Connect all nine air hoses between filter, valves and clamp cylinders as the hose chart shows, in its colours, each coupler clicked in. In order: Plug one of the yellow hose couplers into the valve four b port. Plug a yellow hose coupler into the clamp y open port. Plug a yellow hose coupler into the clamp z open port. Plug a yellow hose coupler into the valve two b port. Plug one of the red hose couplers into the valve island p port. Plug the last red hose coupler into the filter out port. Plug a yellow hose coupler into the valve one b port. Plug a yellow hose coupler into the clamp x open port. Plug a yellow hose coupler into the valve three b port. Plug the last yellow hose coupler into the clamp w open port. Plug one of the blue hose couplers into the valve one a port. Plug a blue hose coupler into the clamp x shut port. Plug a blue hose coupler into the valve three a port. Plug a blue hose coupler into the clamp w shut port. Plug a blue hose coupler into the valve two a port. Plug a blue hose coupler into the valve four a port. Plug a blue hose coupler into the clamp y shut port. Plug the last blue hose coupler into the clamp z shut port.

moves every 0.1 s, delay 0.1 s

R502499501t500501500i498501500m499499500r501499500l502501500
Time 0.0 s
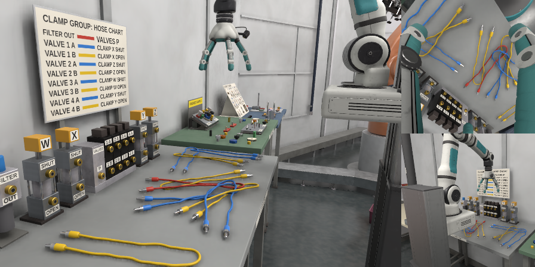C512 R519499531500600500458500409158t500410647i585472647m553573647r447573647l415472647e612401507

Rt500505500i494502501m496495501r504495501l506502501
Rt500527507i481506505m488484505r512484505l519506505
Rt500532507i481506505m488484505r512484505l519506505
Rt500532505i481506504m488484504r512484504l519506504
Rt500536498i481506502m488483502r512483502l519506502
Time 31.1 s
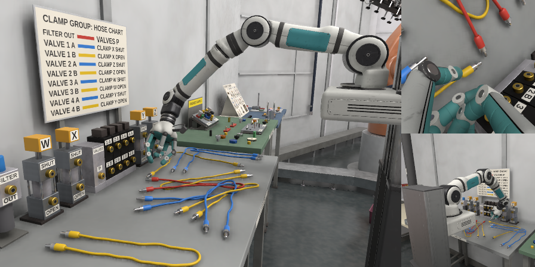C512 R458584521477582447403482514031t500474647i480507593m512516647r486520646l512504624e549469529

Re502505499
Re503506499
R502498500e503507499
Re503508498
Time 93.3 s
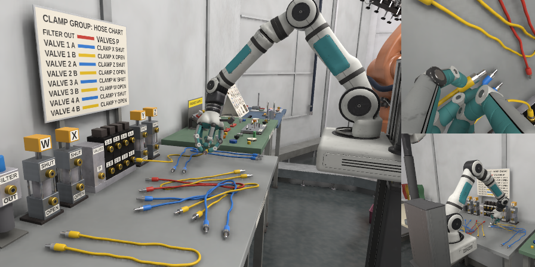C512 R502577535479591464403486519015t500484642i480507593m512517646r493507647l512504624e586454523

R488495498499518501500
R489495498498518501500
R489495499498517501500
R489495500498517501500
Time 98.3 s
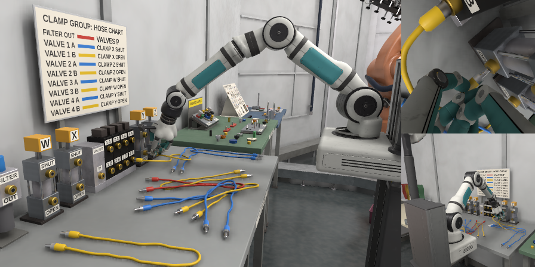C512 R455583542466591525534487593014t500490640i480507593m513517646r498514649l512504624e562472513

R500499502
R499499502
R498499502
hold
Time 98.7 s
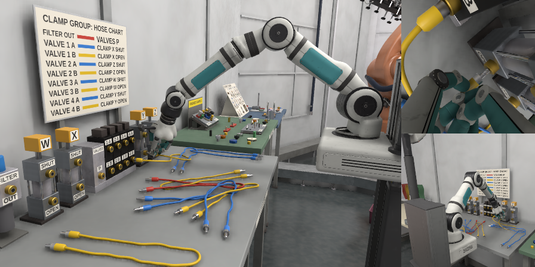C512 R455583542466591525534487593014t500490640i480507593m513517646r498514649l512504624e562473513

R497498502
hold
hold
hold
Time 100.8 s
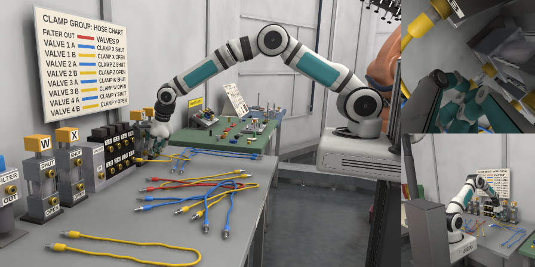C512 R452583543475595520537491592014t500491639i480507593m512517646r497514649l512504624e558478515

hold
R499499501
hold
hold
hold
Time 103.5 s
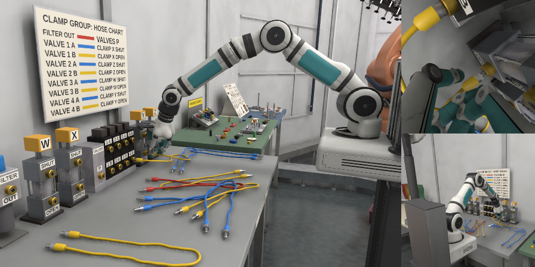C512 R454583543468592520528489595027t500478647i480507593m512517646r487518647l512504624e561474515

R506499500503490505500
R505499500503490505500
R505499500502491505500
R504499500502493504500
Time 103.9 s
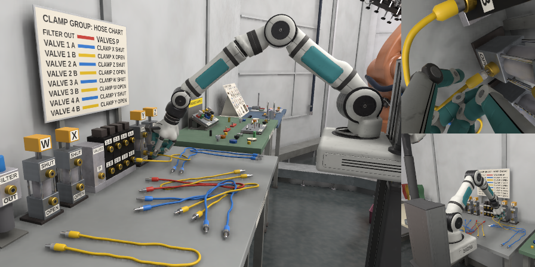C512 R455583543458589519514486598027t500478647i480507593m512517646r487518647l512504624e565470515

R504500501502495502500
R502499501
hold
hold
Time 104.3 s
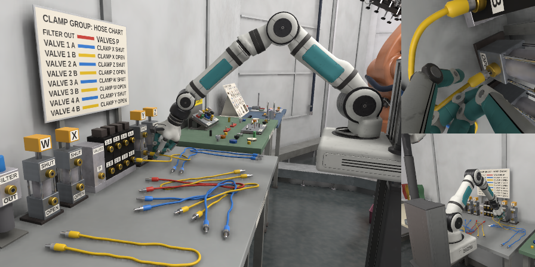C512 R456583543453587517507484598027t500478647i480507593m512517646r487518647l512504624e566468515

hold
Rt500511501r505493500
hold
Rt500512500r505493500
R501499500500500501500t500507499r505493500
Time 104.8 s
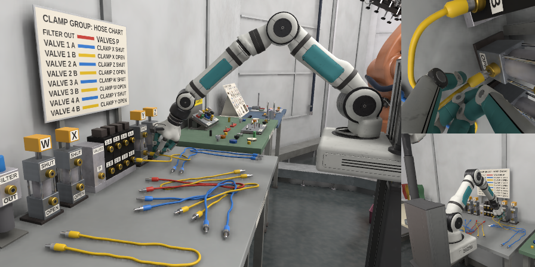C512 R456583543453587517507484598017t500487648i480507593m512517646r491513647l512504624e566468515

Rr505493499
Rr504494498
Rt500505497
Rt500507495
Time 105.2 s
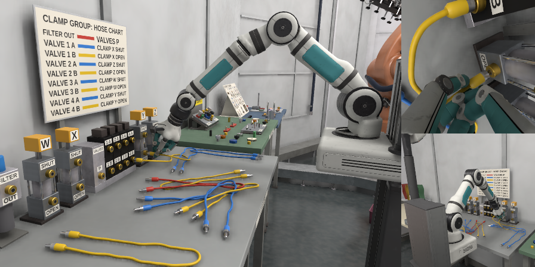C512 R456583543453586517507484598012t500489649i480507593m512517646r493508647l512504624e566468515

Rt500506495
R502498501
Rt500509495
Rt500512493
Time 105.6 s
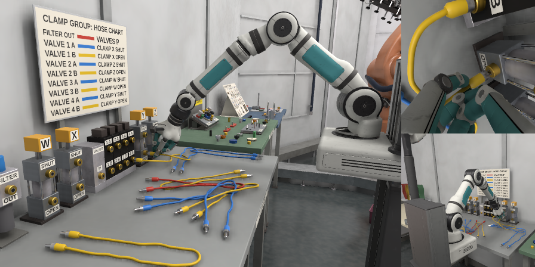C512 R456583543452586517507484598011t500489647i480507593m512517646r494507647l512504624e566468515

Rt500515491
Rt500516490
Rt500517489
Rt500517489
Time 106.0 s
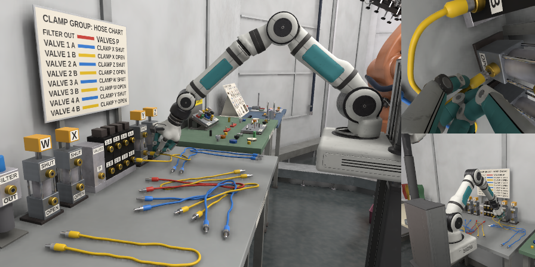C512 R456583543452586517507484598011t500491647i480507593m512517646r494509647l512504624e566468515

Rt500517489
Rt500516489m499499501r504491496
Rt500514490m499498501r506487493
Rt500513491m499497501r506485492
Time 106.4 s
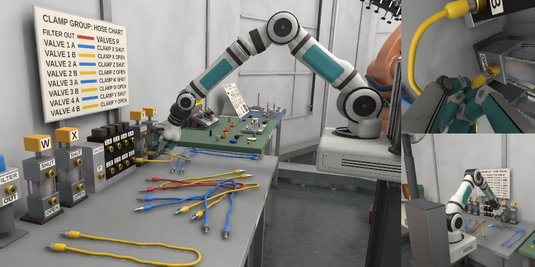C512 R456583543452586517507484598010t500493646i480507593m512517647r494510648l512504624e566468515

R501498501t500512492m499496500r506483490
R500498502t500511492m499496499r506482489
R498498502m499497498r505482489
R497498502
R497498502t500504498m501501499r503495497
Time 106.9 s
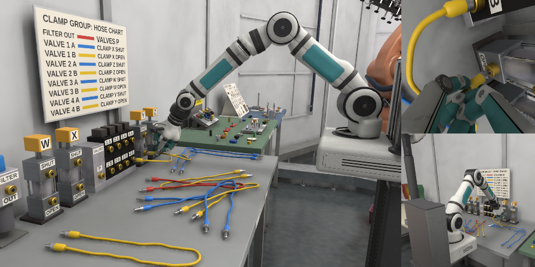C512 R456583543453586517507484598009t500491646i480507593m511515647r494508647l512504624e566469515

R496498502t500510493m502502499r505493495
R495498502t500510494m503504500r507491494
R494497502m503504500r509489492
R493496503t500510494m500501501r510487491
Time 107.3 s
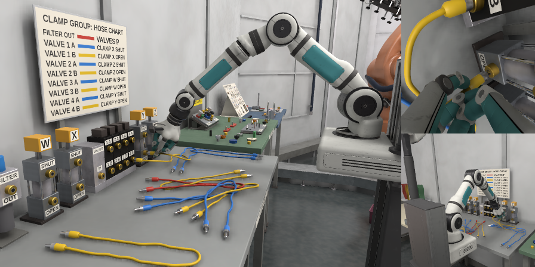C512 R455584543453587517507484598011t500490646i480507593m513518646r494507647l512504624e565469515

R493496503m499499501r511487490
R492496503
R492496504
R491496504
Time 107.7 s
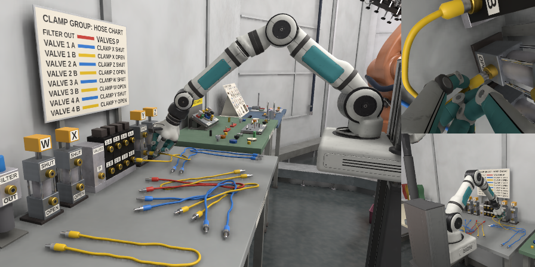C512 R454583543454587517507484599011t500490646i480507593m513518647r494507647l512504624e565470516

R491496504
hold
R492496503500500502500
hold
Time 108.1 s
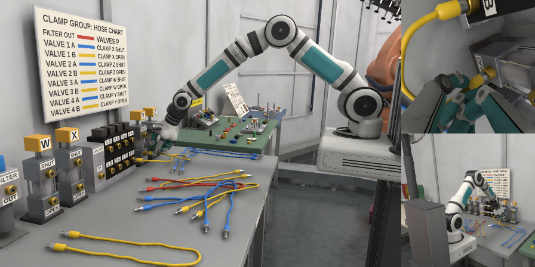C512 R454583544454587517507484599011t500490646i480507593m512517647r494506647l512504624e564471516

hold
R494496503
R496496502
R497496502
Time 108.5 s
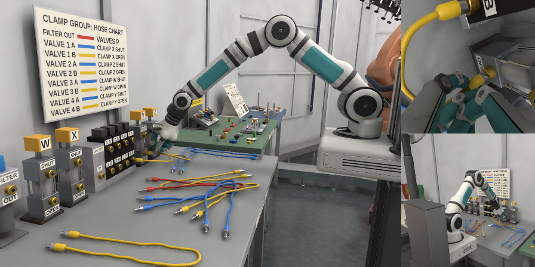C512 R454584543454587517507484599011t500490646i480507593m512517647r494507647l512504624e564471516

R498496502
R499497501
R500497501
R502497501
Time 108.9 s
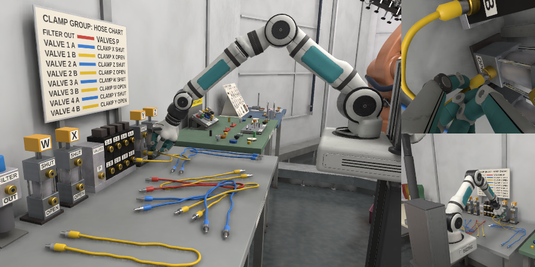C512 R454583543453587517507484599011t500490646i480507593m512517647r494507647l512504624e565470516

R503497500t500507496m500499500r503497498
R504498500t500513492r505495496
R505498500t500516490r506492494
Rt500518488r508491493
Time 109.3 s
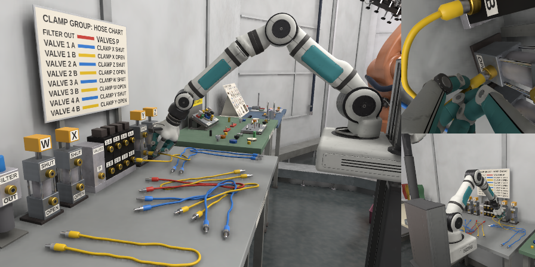C512 R455583543452586517507484599010t500491646i480507593m512517647r494508647l512504624e565469515

Rt500518488r505494496
Rt500516490r503495498
Rt500514491m499499499r502496498
Rt500501498r495506501
Rt500485503m498498498
Rr494506500
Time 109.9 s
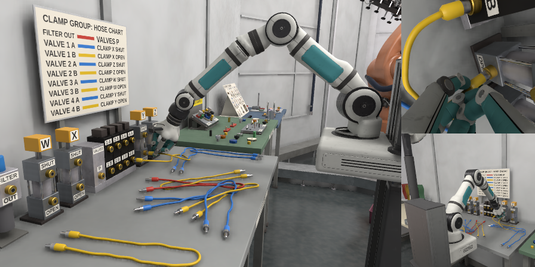C512 R455583543452586517507484599015t500489647i480507593m512516646r492512648l512504624e566469515

Rt500485503r495507500
Rt500499499m501501501r495507500
Rt500505497r497504499
Rt500508496
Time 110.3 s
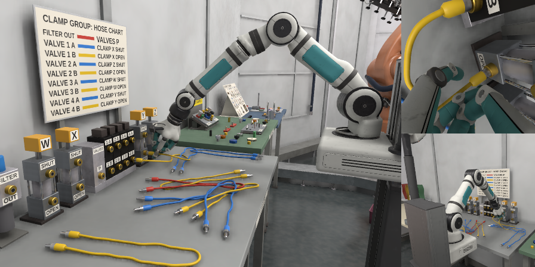C512 R455583543453586517507484598026t500480648i480507593m511516646r486519648l512504624e566469515

Rt500507496
Rt500501500
hold
hold
R502497500
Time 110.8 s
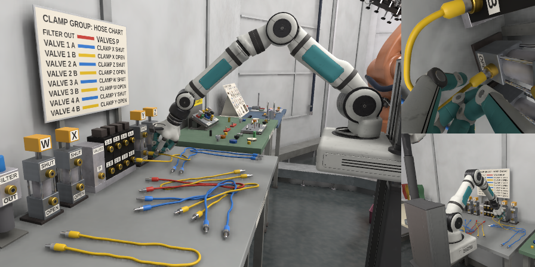C512 R455583543453586517507484599024t500484647i480507593m512516647r486519647l512504624e566469515

R504495500
R506492499
R508489498
R510487497
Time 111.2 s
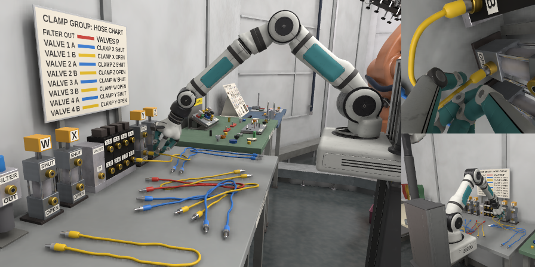C512 R457580542452586517507484598024t500483647i480507593m512516647r486519647l512504624e568466515

R512486497
R514485496
R516486495500499499500
R516489495502496498500
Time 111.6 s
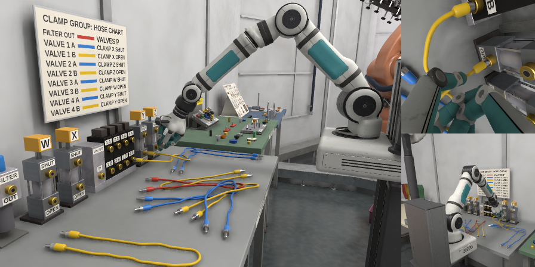C512 R463574540453586517506484599024t500483647i480507593m512516647r486519647l512504624e574460513

R515493496504493496500
R513498496505490494500
R511502497506487494500
R510503497506486493500
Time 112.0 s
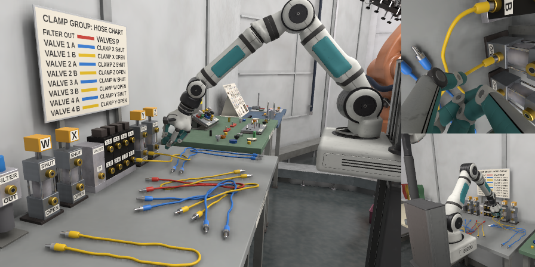C512 R468574538457588517490477597024t500483647i480507593m512516647r486519647l512504624e577458512

R510503497506486492500
R510502497507485492500
R510501497506484493500
R510499497506484493500
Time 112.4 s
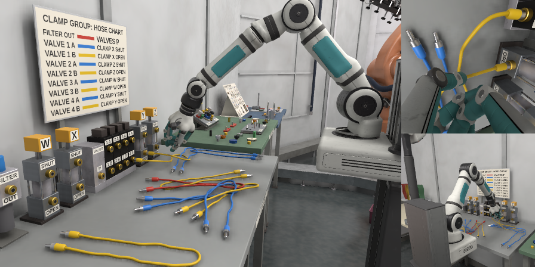C512 R472575537463592516465470589024t500483647i480507593m512516647r486519647l512504624e577458512

R510499497506485492500
R510499497505485492500
R510499497505485493500
R510499498505484493500
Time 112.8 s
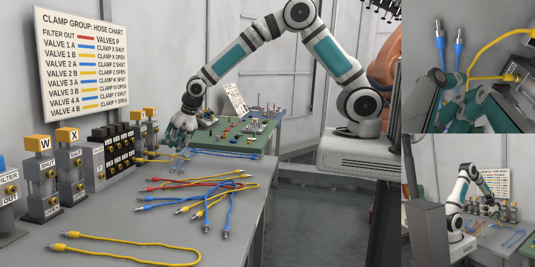C512 R476575535470594516442468575024t500483647i480507593m512516647r486519647l512504624e577457511

R510499497504484492500
R510498497504485492500
R510498497504484493500
R510499498503484493500
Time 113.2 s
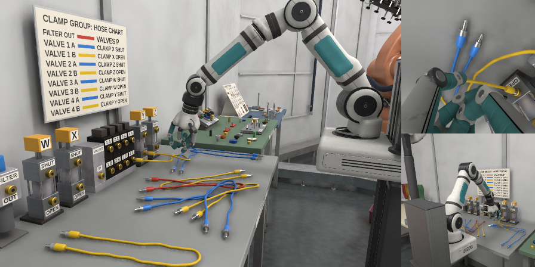C512 R481575534477596516422472556024t500483647i480507593m512516647r486519647l512504624e578457510

R510499498503484493500
R510499498503484493500
R510499497503484492500
R510499497503484492500
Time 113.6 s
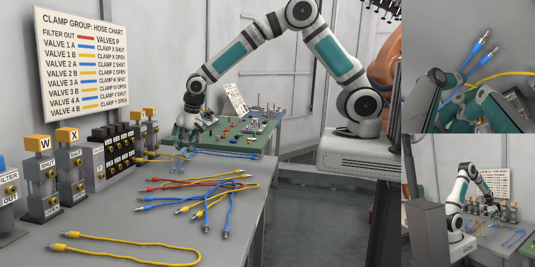C512 R484575533483597516410478537024t500483647i480507593m512516647r486519647l512504624e578457510

R510499497502484493500
R511499498502484493500
R511499498502484493500
R511499497501484493500
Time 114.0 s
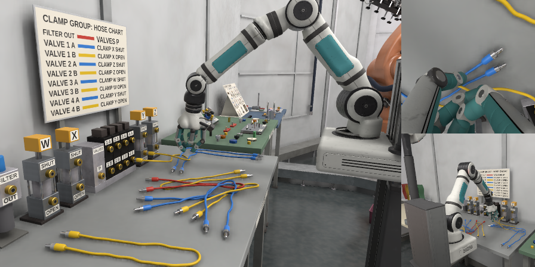C512 R489575531491598516401489509024t500483647i480507593m512516647r486519647l512504624e579456509

R511499497501484493500
R511499498501484492500
R511499498501484492500
R510499498500484493500
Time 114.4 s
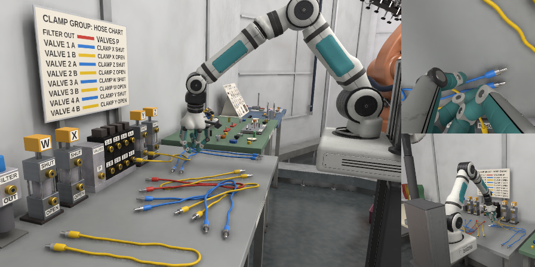C512 R494575530499599516401501484024t500483647i480507593m512516647r486519647l512504624e579456509

R510499497500484493500
R510499498500484493500
R511499498499484493500
R511499497499484492500
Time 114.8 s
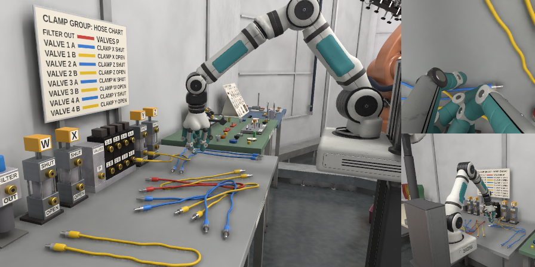C512 R498575529505599516409511460024t500483647i480507593m512516647r486519647l512504624e579456508

R510499497499483492500
R510499498498483493500
R511499498498484493500
R511499498498485493500
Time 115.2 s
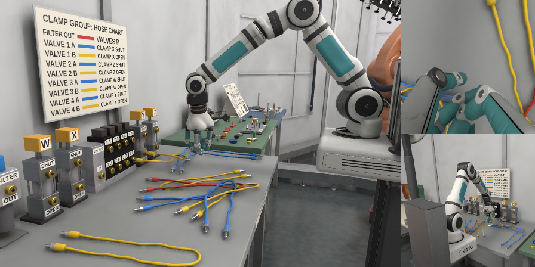C512 R502575527512598516424520438024t500483647i480507593m512516647r486519647l512504624e578456508

R511499498498484493500
R511500498498484492500
R510500498497484492500
R510499498496484493500
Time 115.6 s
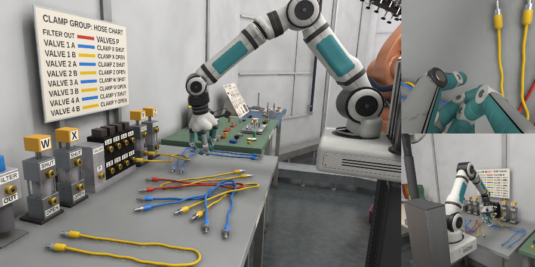C512 R506575526519597516441525423024t500483647i480507593m512516647r486519647l512504624e578456507

R511498498496484493500
R511499497497484493500
R510500497497485493500
R510500498496485492500
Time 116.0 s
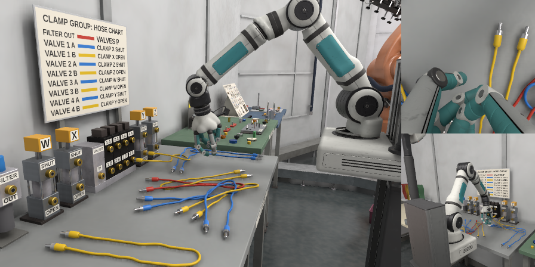C512 R511575525526595516468525409024t500483647i480507593m512516647r486519647l512504624e578457507

R510499498495484492500
R510499498495484493500
R511499498495485493500
R511499498495485493500
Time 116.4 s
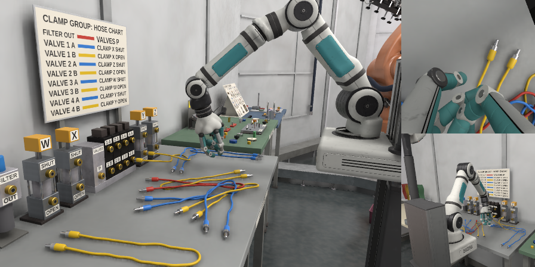C512 R515575524533593517493520402024t500483647i480507593m512516647r486519647l512504624e577457506

R510500498494485492500
R510500498494485492500
R510501498494485493500
R510502498494485493500
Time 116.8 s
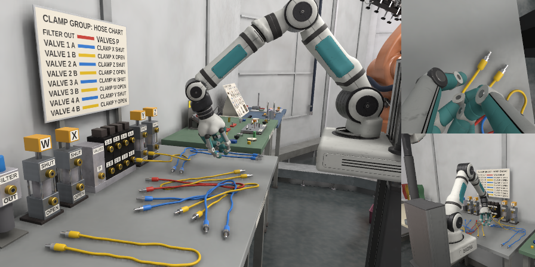C512 R519576522540590517518510402024t500483647i480507593m512516647r486519647l512504624e576458506

R510504498493485492500
R510504498493486492500
R509504498493486493500
R509503498493486493500
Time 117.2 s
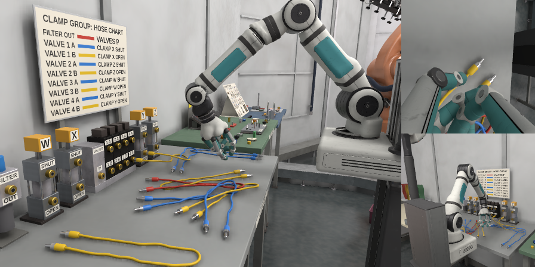C512 R523578521546587517540497408024t500483647i480507593m512516647r486519647l512504624e574459505

R509503498493487493500
R507505499494490494500
R506508499495492496500
R504510500497495498500
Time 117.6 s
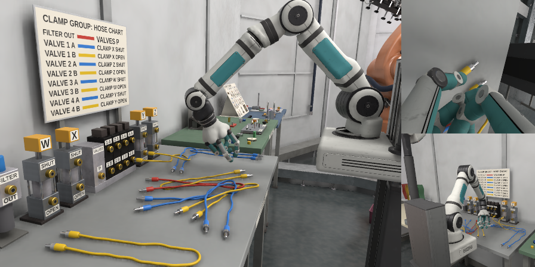C512 R526580520551584517554484417024t500483647i480507593m512516647r486519647l512504624e572461505

R502510500
R501508500
R501505500500500500500
hold
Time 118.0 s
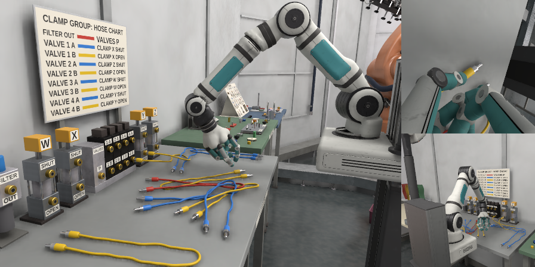C512 R526584520552584517555483418024t500483647i480507593m512516647r486519647l512504624e570463505

hold
hold
R503501501500499500500
R505503502
R508506502500498500500
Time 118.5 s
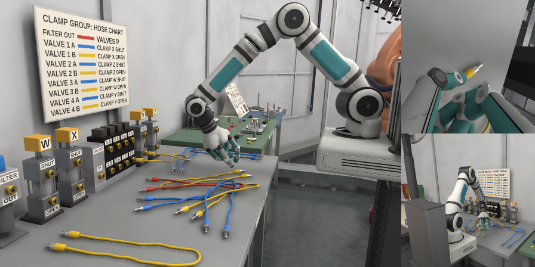C512 R527585520552584518556483419024t500483647i480507593m512516647r486519647l512504624e570463505

R509508502500497500500
R509509501500497501500
R510509501500497501500
R508508502500497500500
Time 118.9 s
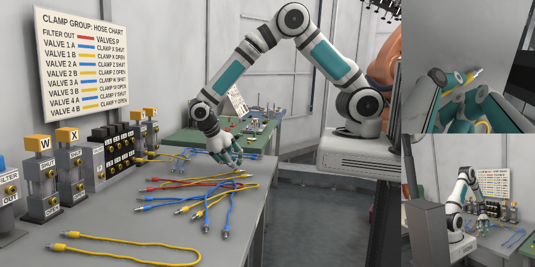C512 R530589521551584520559483421024t500483647i480507593m512516647r486519647l512504624e570463505

R505506501
R503505501
R503504501
R502503501
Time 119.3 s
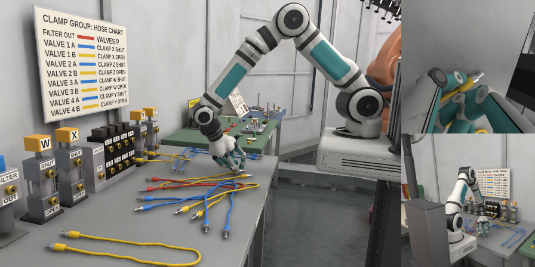C512 R532592521551584521560483422024t500483647i480507593m512516647r486519647l512504624e569464505

hold
R501500501
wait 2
Rr505493500
hold
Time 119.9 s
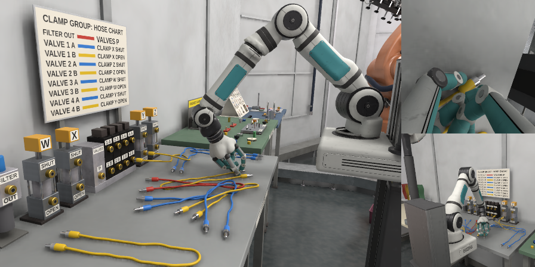C512 R532593522551584521560483422024t500483647i480507593m512516647r486519647l512504624e569464505

Rr504494500
hold
hold
hold
